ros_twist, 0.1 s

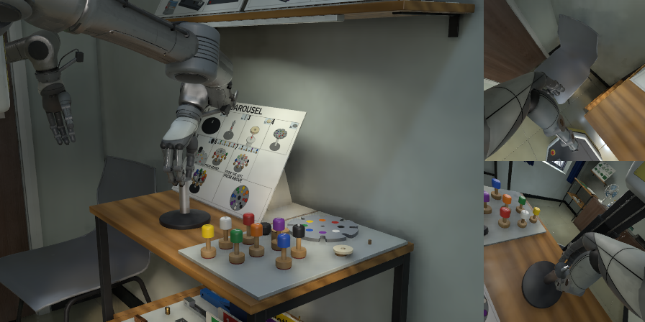R 542 42 912, 0 0 -100, -89 -46 0, 32, tips 15 26 134, 26 75 135, 7 74 135, -11 46 60. L 391 372 1002, 9 -49 -86, -20 -86 47, 104, tips 9 10 133, 25 -112 135, 6 -113 135, -11 -113 131. Base. Camera -110 -1051 1238, 59 78 -22, 79 -61 -1

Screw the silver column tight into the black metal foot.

right_twist: {linear: {x: 0.000, y: 0.000, z: 0.000}, angular: {x: 0.00, y: -0.01, z: -1.92}}
right_gripper: {position: 0.017}
right_thumb: {thumb_x: 0.000, thumb_y: 0.007, thumb_z: -0.010}
right_index: {index_x: 0.000, index_y: 0.000, index_z: 0.000}
right_middle: {middle_x: 0.000, middle_y: 0.000, middle_z: 0.000}
right_ring: {ring_x: 0.000, ring_y: 0.000, ring_z: 0.000}
left_twist: {linear: {x: 0.000, y: 0.000, z: 0.000}, angular: {x: 0.00, y: 0.00, z: 0.00}}
left_gripper: {position: 0.104}
left_thumb: {thumb_x: 0.000, thumb_y: 0.000, thumb_z: 0.000}
left_index: {index_x: 0.000, index_y: 0.000, index_z: 0.000}
left_middle: {middle_x: 0.000, middle_y: 0.000, middle_z: 0.000}
left_ring: {ring_x: 0.000, ring_y: 0.000, ring_z: 0.000}
cmd_vel: {linear: {x: 0.000, y: 0.000}, angular: {z: 0.00}}
